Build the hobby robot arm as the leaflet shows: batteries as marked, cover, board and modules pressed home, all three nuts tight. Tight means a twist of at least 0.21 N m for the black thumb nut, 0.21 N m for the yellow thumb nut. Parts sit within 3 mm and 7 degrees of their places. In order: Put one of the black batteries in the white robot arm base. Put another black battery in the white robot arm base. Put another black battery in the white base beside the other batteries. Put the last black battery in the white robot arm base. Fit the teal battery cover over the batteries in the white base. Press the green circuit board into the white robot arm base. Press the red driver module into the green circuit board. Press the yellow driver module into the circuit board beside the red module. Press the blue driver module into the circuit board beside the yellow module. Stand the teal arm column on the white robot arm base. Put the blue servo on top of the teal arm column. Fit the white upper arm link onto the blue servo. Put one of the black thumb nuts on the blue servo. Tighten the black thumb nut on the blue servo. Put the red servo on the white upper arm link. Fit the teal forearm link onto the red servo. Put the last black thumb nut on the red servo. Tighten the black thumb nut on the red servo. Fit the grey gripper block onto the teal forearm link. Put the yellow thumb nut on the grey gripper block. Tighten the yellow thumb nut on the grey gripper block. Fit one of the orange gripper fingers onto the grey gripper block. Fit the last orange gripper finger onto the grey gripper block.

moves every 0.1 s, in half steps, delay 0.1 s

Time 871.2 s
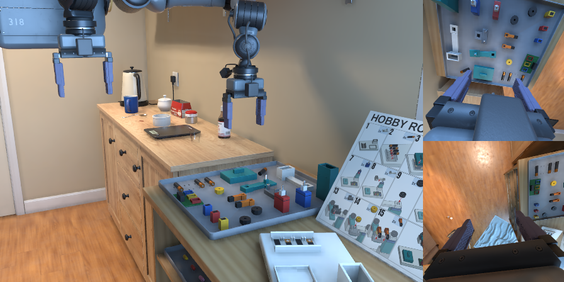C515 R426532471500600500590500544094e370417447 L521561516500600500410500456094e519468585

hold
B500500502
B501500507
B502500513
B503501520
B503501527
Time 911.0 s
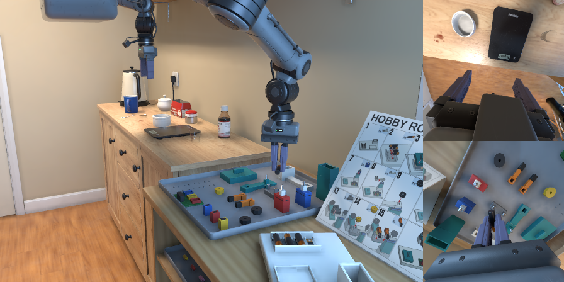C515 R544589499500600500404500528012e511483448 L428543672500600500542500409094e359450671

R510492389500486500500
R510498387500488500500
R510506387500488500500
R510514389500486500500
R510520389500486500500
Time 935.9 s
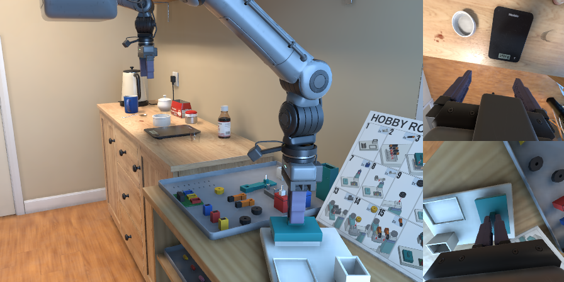C515 R542593435500600499499501600011e491473416 L428543672500600500542500409094e359450671

R500514500
R500516500
R500492500
hold
hold
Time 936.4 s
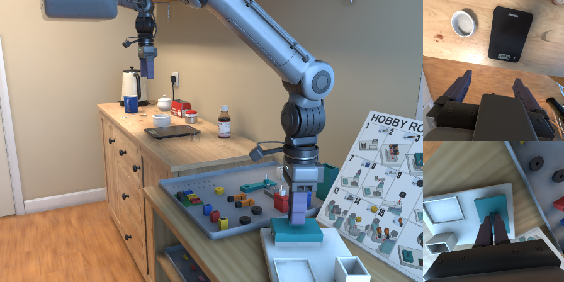C515 R542593435500600499498501600011e491474416 L428543672500600500542500409094e359450671

hold
hold
hold
R500496498
hold
R500496500
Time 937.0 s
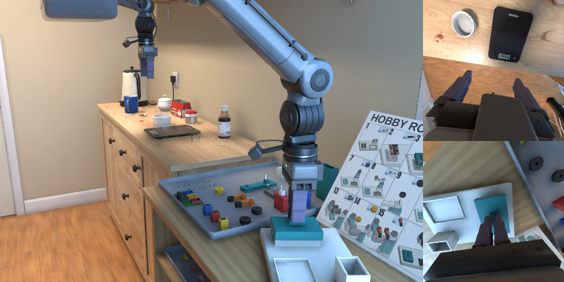C515 R542593434500600499498501600011e491473416 L428543672500600500542500409094e359450671

hold
hold
hold
R500502500
R499506502501502498500
R497510505
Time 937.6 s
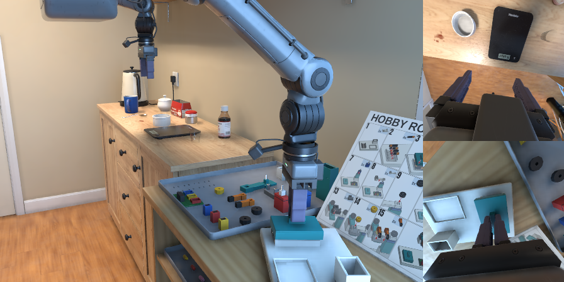C515 R542592435501600499498501600011e490473415 L428543672500600500542500409094e359450671

R499510502500502500500
R500510502
R500512500
R500520500
R500520500
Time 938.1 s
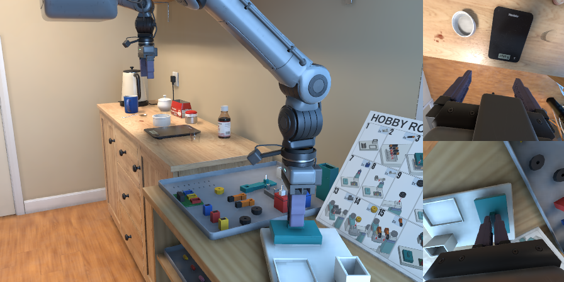C515 R542596435501600500500500600011e491475416 L428543672500600500542500409094e359450671

R500514500
R500516498
R500520498
R500500500
hold
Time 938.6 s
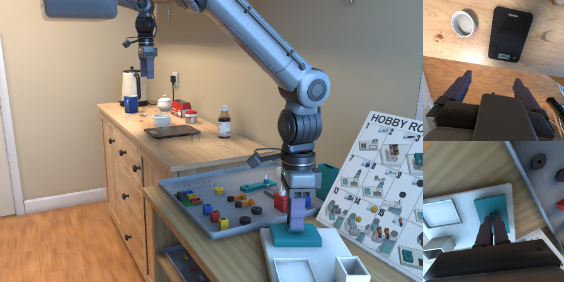C515 R542597435501600500500500600011e491476417 L428543672500600500542500409094e359450672

hold
hold
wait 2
R500488498
R500478498
R504470499
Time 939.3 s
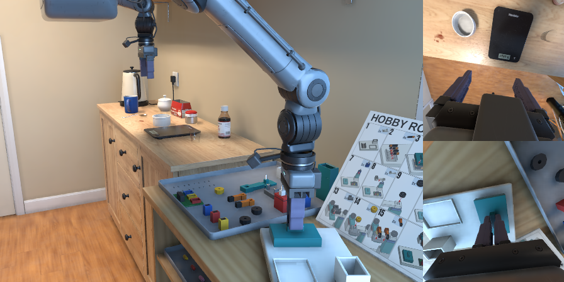C515 R542597435501600500499500600011e491476417 L428543672500600500542500409094e359450671

R504470501
R502476501
hold
hold
hold
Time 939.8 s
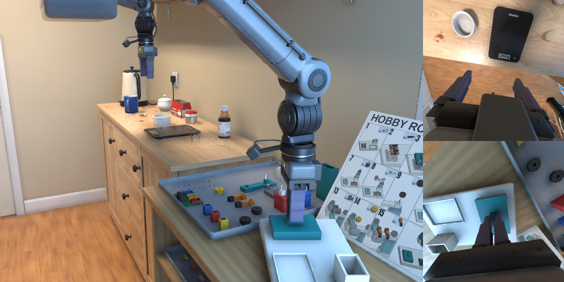C515 R542593435501600500500500600011e490473415 L427543672500600500542500409094e359450671

R506488501
hold
R506488501
hold
hold
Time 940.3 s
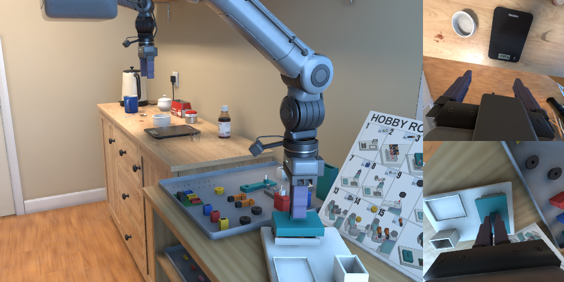C515 R543590435501600499500501600011e490472415 L428543672500600500542500409094e359450671

hold
hold
R498506500
R499510502500502500500
R499510504
